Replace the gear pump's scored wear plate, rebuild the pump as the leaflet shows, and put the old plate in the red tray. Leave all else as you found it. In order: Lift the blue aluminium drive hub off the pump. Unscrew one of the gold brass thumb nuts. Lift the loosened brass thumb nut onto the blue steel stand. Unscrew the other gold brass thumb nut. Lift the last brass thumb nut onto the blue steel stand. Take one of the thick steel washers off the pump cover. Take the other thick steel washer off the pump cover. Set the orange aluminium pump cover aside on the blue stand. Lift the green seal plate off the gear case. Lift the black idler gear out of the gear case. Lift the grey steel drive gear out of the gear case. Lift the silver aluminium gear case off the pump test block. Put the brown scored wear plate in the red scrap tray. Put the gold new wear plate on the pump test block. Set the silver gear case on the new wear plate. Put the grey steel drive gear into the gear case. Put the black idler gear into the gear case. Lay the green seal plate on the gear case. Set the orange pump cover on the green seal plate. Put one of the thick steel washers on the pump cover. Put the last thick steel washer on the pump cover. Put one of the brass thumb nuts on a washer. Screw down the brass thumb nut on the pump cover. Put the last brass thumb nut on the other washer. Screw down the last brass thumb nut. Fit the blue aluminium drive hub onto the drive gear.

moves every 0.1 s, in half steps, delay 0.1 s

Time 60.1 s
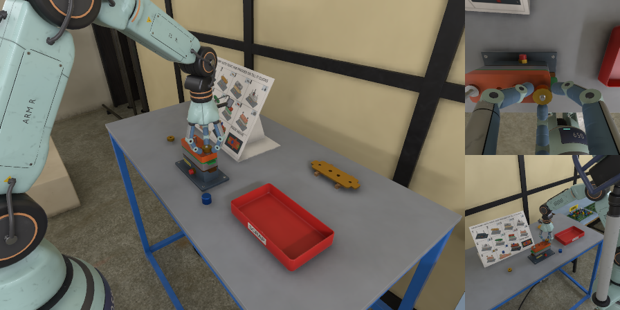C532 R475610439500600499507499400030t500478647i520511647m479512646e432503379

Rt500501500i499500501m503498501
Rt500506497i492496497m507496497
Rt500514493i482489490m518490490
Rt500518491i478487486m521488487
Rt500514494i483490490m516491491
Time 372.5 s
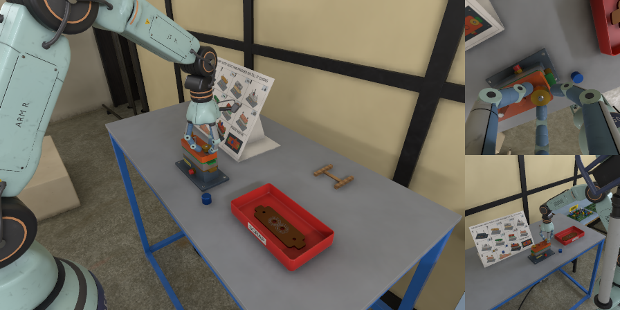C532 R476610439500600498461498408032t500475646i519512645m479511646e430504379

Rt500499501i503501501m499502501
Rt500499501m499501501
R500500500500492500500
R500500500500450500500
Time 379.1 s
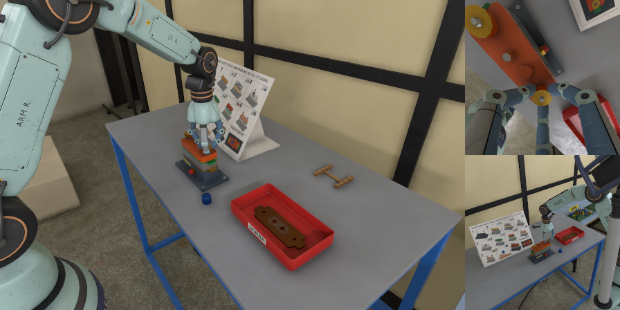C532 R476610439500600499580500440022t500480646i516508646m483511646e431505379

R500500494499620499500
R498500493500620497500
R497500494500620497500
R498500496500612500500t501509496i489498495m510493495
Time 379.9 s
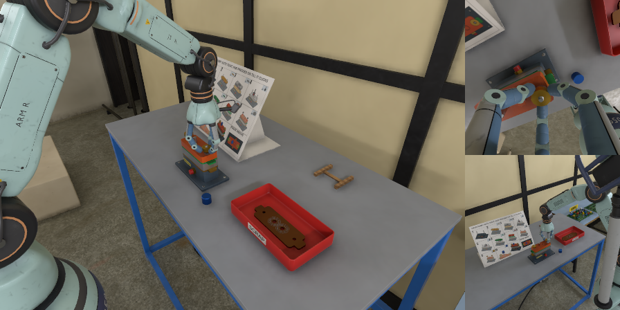C532 R476610439500600499461499408025t500478647i517508646m481511647e430504379

Rt500495499i506505500m495503499
R500500500500500500500t500496500m497502500
Rt500499500m499501500
hold
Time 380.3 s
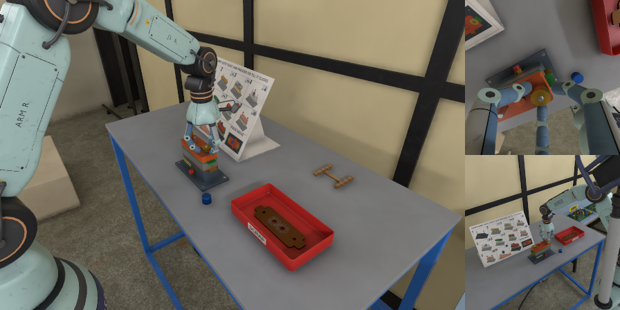C532 R476611439500600499461499408037t500473647i523513646m476513647e430504379

Ri501501501
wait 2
R500500500499450501500
R500500500499400501500
R500500500500384500500
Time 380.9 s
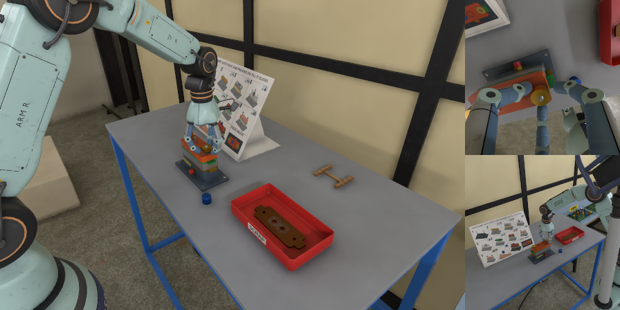C532 R476611439500600498497498400038t500473647i524514647m477513647e431505379

R500500500501382501500
R500500500500380503500
R500500500499378501500
R500500500500380500500
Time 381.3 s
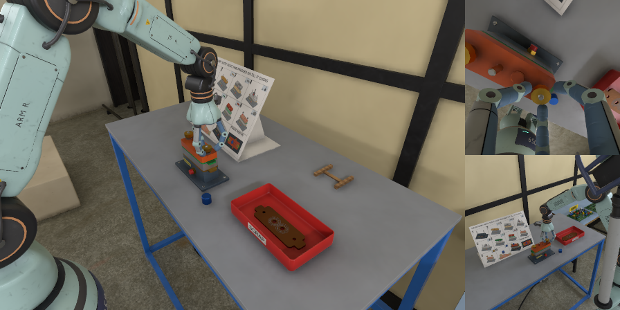C532 R476610439500600498576499435038t500473647i524514647m477513647e431504379

R500500500501382501500
R500500500500380503500
R500500500499380501500
R500500500500380500500
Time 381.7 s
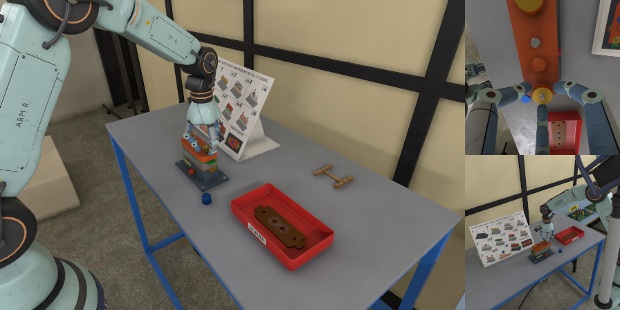C532 R476610439500600499598501518038t500473647i524514647m477513647e431505379

R500500500500380500500
R500500500499380501500
R500500500499380501500
R500500500500380503500
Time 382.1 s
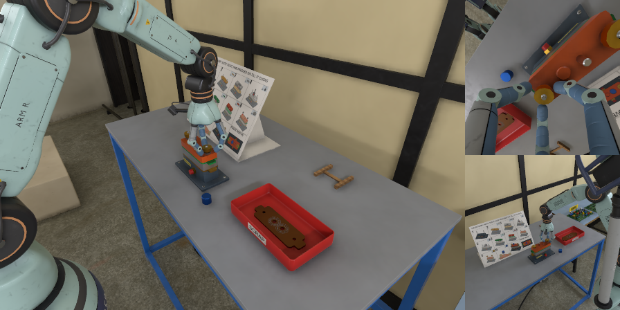C532 R476610439500600498557501582038t500473647i524514647m477513647e431505379

R500500500501380501500
R500500500500380500500
R500500500500380500500
R500500500499380501500
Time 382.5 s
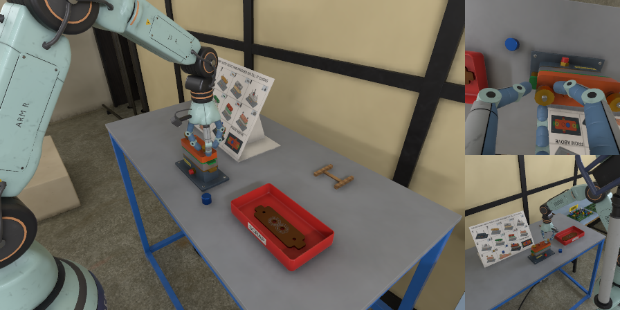C532 R476610439499600499460501592038t500473647i524514647m477513647e431505379

R500500500499382501500
R500500500500380500500
R500500500500380500500
R500500500500380500500
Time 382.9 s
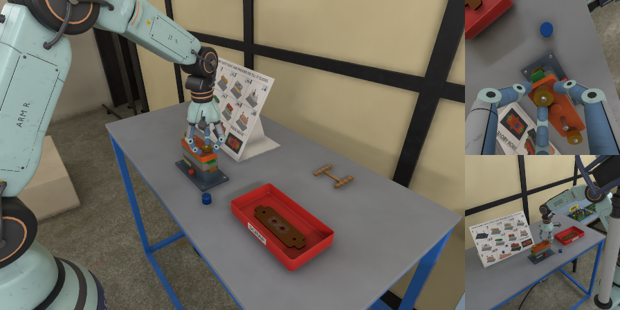C532 R476610439500600498404500526038t500473647i524514647m477513647e431505379

R500500500499380501500
R500500500499380501500
R500500500501388501500t500506500i494497500m505497500
R500500500501432501500t500503499i498498499m502499499
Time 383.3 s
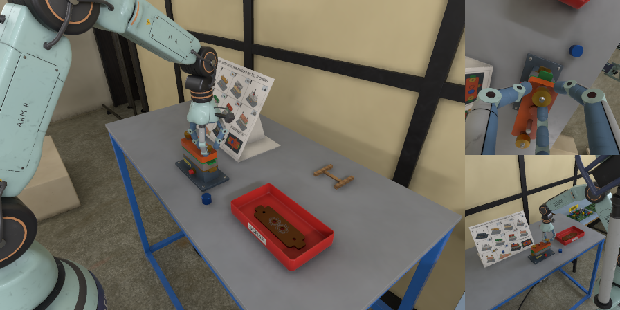C532 R476610439500600498418499443036t500475647i523513647m477513647e431505379

R499500499500474500500t500505498i493496497m507496497
Rt500505500i495497500m501500500
Rt500498501i497498501m499501501
Ri498499501
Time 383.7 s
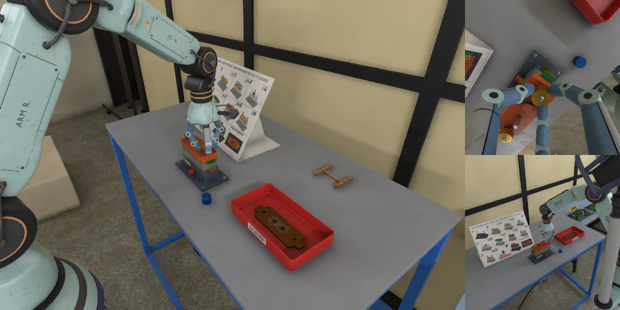C532 R476610439500600498425499434028t500477647i517510647m479512647e431504379

Rt500501500i498499500m501500500
Rt500507498i495497497m506496497
Rt500511496i490494495m511493495
Rt500511496i489494494m512493495
hold
Rm510493495
hold
Rt500510496
hold
R500498500500508500500
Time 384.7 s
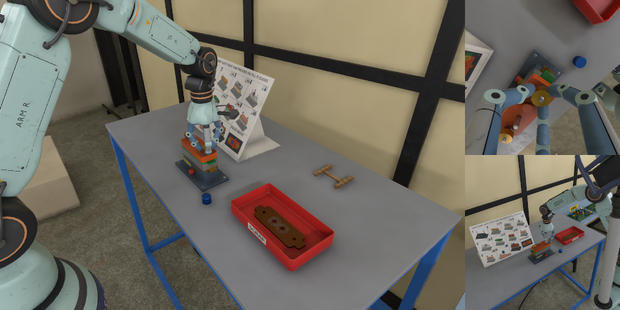C532 R476611439500600498425499434024t500479647i515509646m481512646e431504379

R500498500500550500500
R500500500500594500500
R500500500500616500500t500511495i489493494m511492494
R500498500499618499500
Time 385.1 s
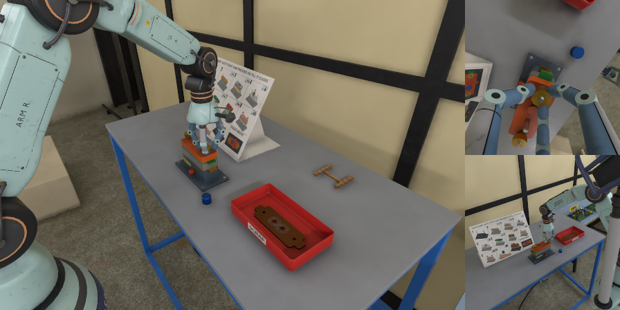C532 R475611439500600498406499465024t500479646i515509646m481512646e431505379

R503498500499620499500m511491494
R503500500500620497500i488493494
R503498500501620499500
R503498500501618499500
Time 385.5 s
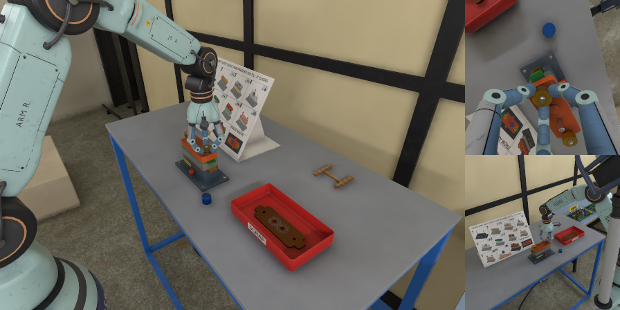C532 R475611439500600498420501560024t500480646i515509646m482513646e431505379

R504500498500618500500
R504500498499618499500
R504498498499620499500
R504498498500620497500
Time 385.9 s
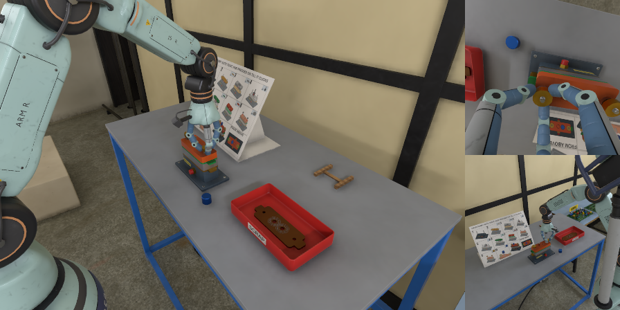C532 R475611439499600498496502600024t500480646i516509646m482513646e431505379

R504500496500620497500
R504500496501610499500t500509496i486494493m509489495
R504498496500570500500
hold
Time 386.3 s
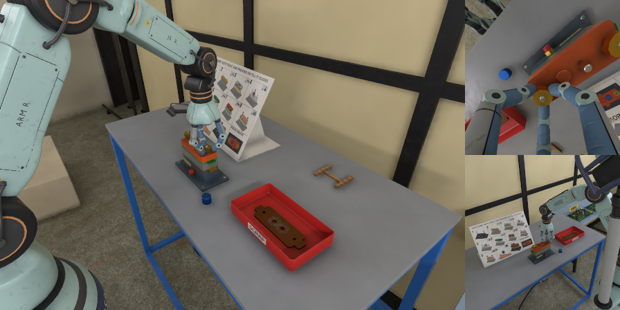C532 R475611439500600499566501575024t500480646i516509646m483513646e431504379

hold
hold
hold
R503500494499528499500t501515493i478489487m515487491
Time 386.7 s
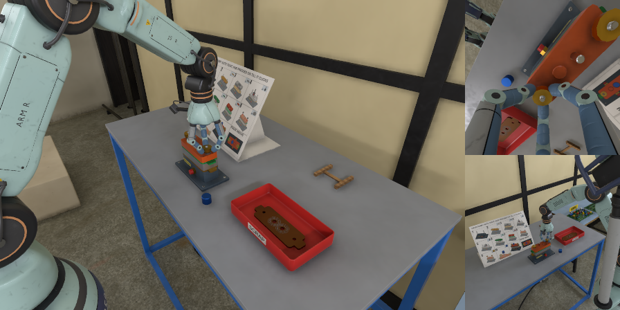C532 R475611439499600499574501567024t500480646i517509646m483512646e431505379

R503500494499554499500t501519490i473486482m521485486
R503500494500564500500t501520490i472486481
R503498494500566500500t501520490
R503498494499566499500t501520490
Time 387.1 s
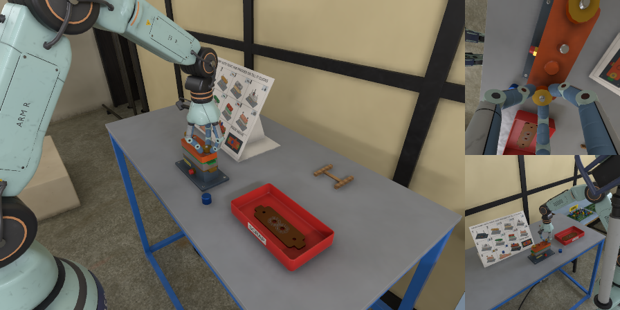C532 R475611439499600499596501529022t500480646i516509646m484511645e431505379

R501498496499566499500t501520490i473487482
R501498496500566500500
R503498494500566500500
R501498496499566499500
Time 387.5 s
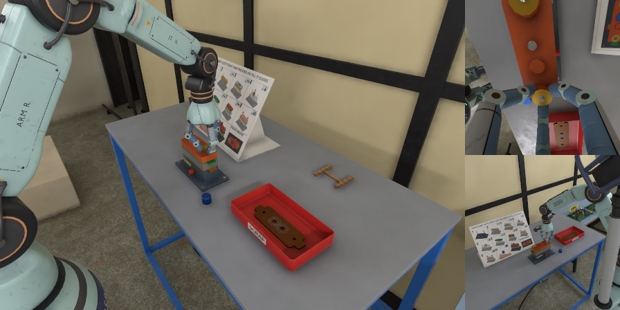C532 R476611439499600499598501480022t500480646i516509646m484511645e431505379

R501498496499566499500
R501498496500564497500
R501498496500566497500
R501498496500566500500
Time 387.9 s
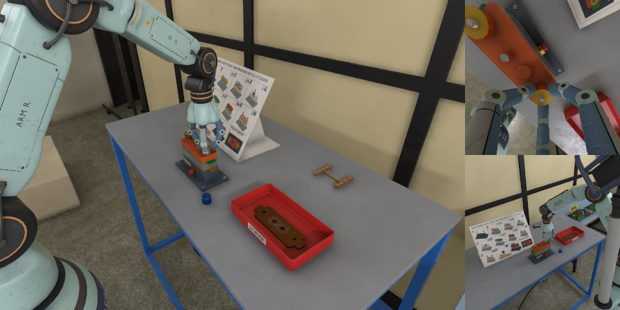C532 R475611439500600499577499436022t500480646i516508646m484511645e430504379

R501498496500566500500
R501498496499566499500
R501498496499564499500t501521490i470491482m518484488
R498498496500548500500t501520489i471494483m517482487
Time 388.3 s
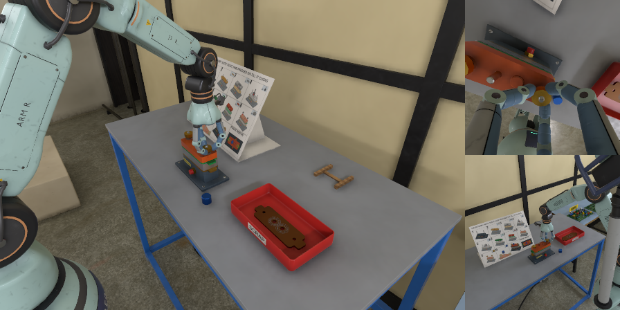C532 R476611439500600499539499408021t500481646i516502645m486514645e431505379

R498498496500532500500t501520489i471497483m516480487
R498498496500524500500t502520490i471498484m515478487
R497496494499524499500t502519490i470499484m515477487
R497496494499522499500t502519490i470500484
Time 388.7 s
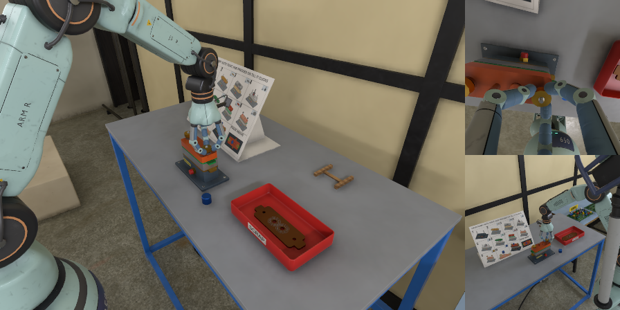C532 R476611439500600499518499402021t500481646i516502645m486514645e431505379

R498498496500522500500t502520490m515476487
R499498499500500500500t502520490i469501484m514475487
Rt502520489i469502483m514475486
Rt502519490m515474486
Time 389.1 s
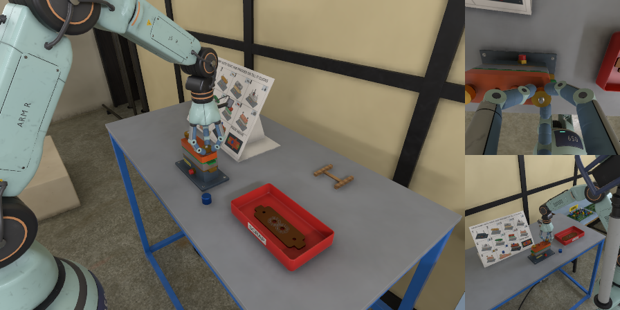C532 R476611439500600499514499401021t500481646i515503645m485514645e431505379

Rt502519490
Rt502519490i469502483m516474485
Rt502519490
R497498497500490500500t502519490i469503483m516474485
R497498497500476500500t502518490i470501483m517477485
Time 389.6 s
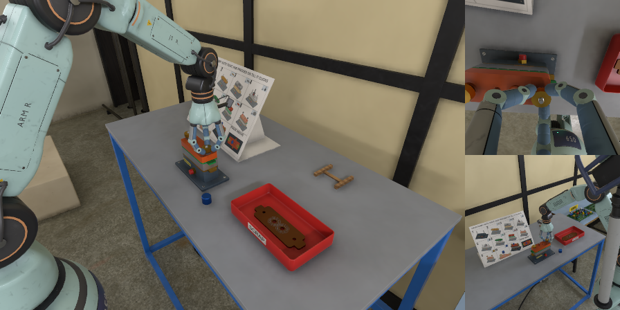C532 R476611439500600498516498401021t500481646i515504645m483512646e431505379

R497498497500476500500t501509496i485499494m510491495
Rt500499500i501498500m502502500
Rt500498500i503499500m500503500
Rt500497500i504501500m498503500
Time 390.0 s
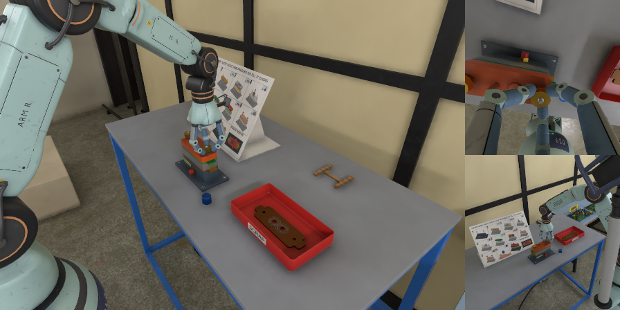C532 R476611439500600499528499404024t500479646i516505646m481513646e431505379

hold
Rm500501500
Rt500499500m501500500
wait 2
R500488500t500501500
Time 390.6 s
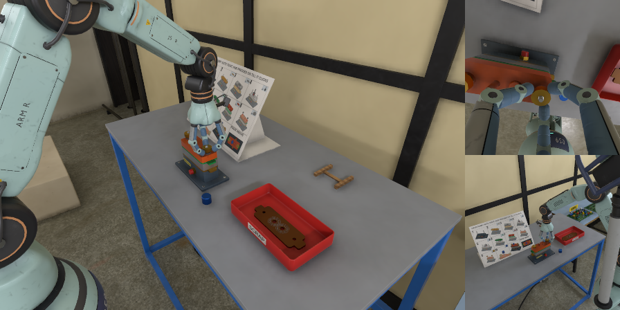C532 R476611439500600499528499404029t500476646i519506645m481515646e431505379

R499474499500498500500t500498500i504504500m498500500
R498464490500488500500i504505501m497499500
R498462482500476500500t500497500i504505501m497499500
R498476468500452500500i502504501
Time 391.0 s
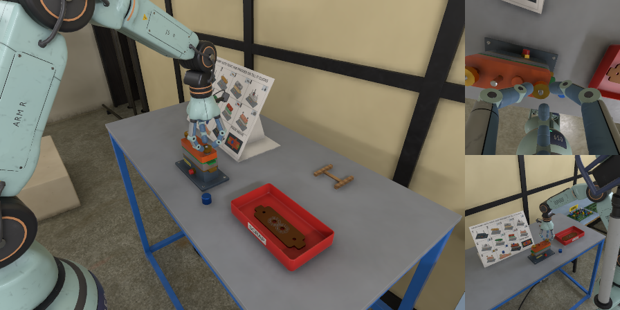C532 R476605438501600499534499406033t500475646i522510646m479514646e428502376

R498496456500430500500m498500500
R498518451500420500500
R499538446500418500500
R497560445499418501500
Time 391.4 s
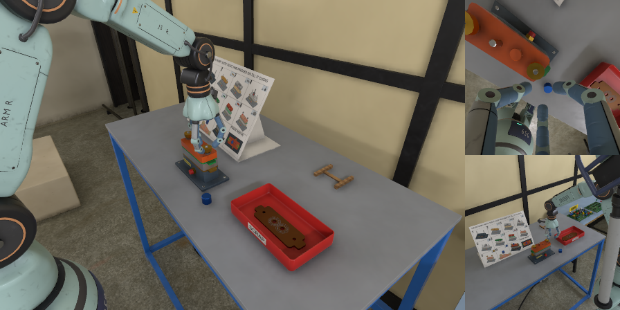C532 R475606428501600500575499434037t500474646i523513646m477514646e427499370

R499574446499418501500
R498576451500424500500
R498568456500432500500
R498550468500450500500
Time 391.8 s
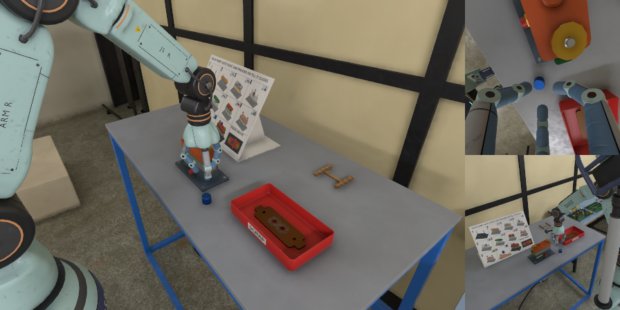C532 R475621417500600500599500486037t500474646i523513646m476514646e430500370

R498532479500468500500
hold
R500504497500496500500
R500500500
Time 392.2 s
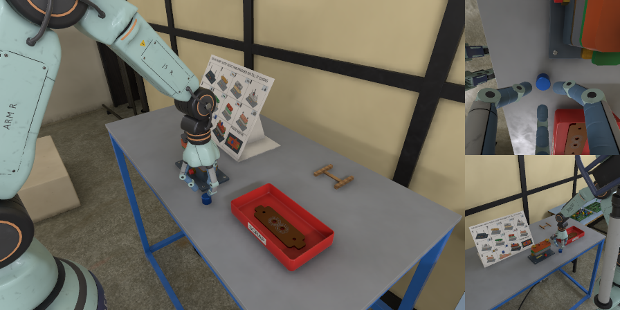C532 R474627413500600500600500507037t500474646i523513646m476514646e432501370

hold
R500502500
R500510503
R500522503
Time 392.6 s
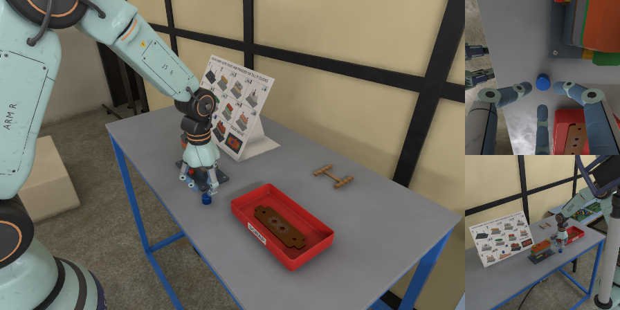C532 R474628413500600500600500507037t500474646i523513646m476514646e432501371

R500534503
R500540503
R500538503
R500528500
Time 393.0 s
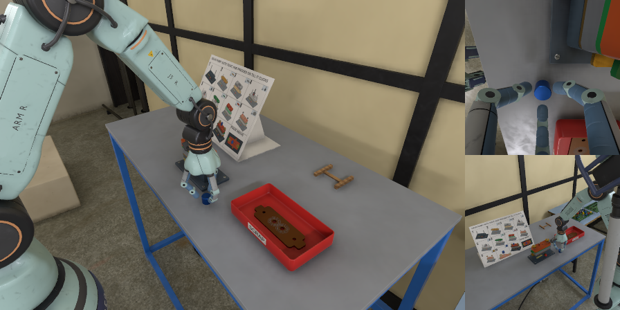C532 R474634414499600500600501507037t500474646i523513646m476514646e435504373

R500514500
R500504500
hold
Rt500505500i495497500m504498500
Rt500511500i490494500m510494500
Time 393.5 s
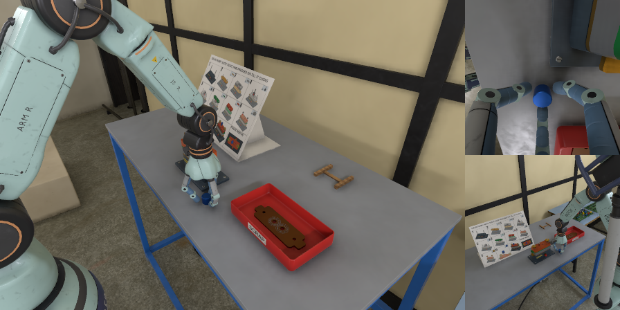C532 R474637414500600500600500507037t500474646i523513646m476514646e437506375

Ri491495500
Rt500501500i497498499m503498499
Rt500504497i492495495m507496496
Rt500510494i486492491m513492492
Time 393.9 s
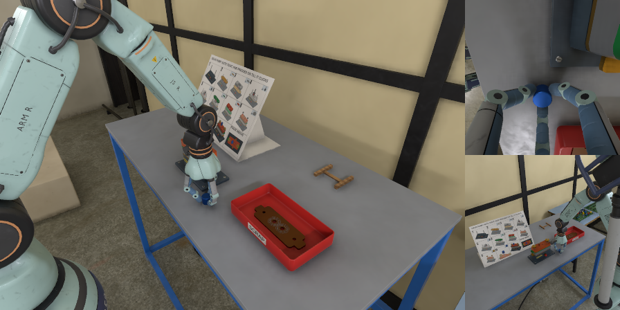C532 R474637414500600500600500507024t500480647i517510647m482510647e437506375

Rt500512494i484492491m515492492
Ri485492492
Rt500511495i486491492m515492492
Rm515491492
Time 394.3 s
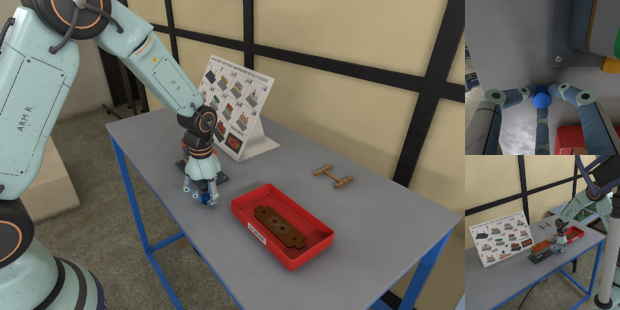C532 R474637414500600500600500507021t500481645i515509645m483510646e437506375

Rt500512495i485491492
Rt500512494i484491491m515491491
R500496500
R500490500i485490491
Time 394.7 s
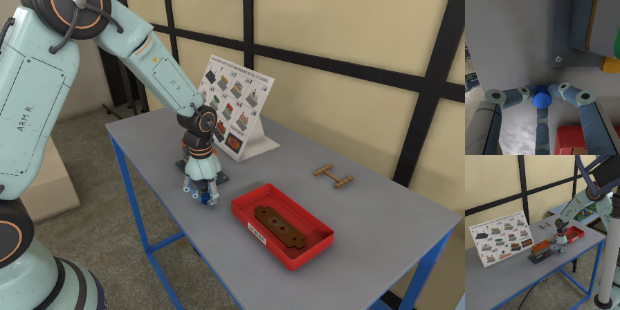C532 R474637414500600500600500507021t500481645i515509645m483510645e437506375

R500480500
R500474500
R500478500
R500486500
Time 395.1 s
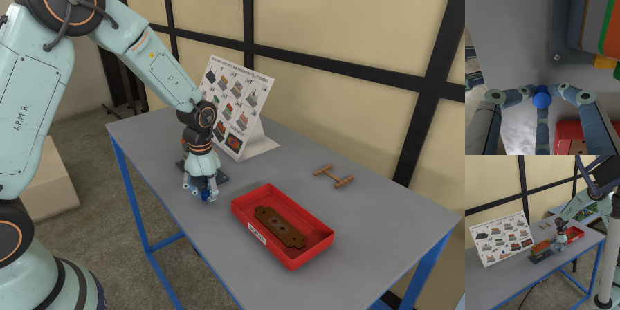C532 R474633414500600500600500507021t500481645i516508645m484510645e435504373

hold
hold
hold
R500488503
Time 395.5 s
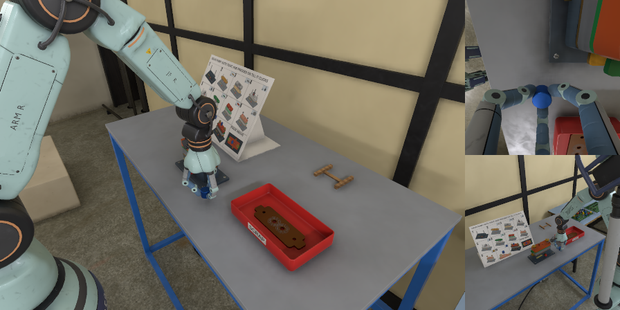C532 R474632414500600500600500507021t500481645i516508645m484510645e434503373

R499474507m514490492
R496454516
R493436524
R492418528
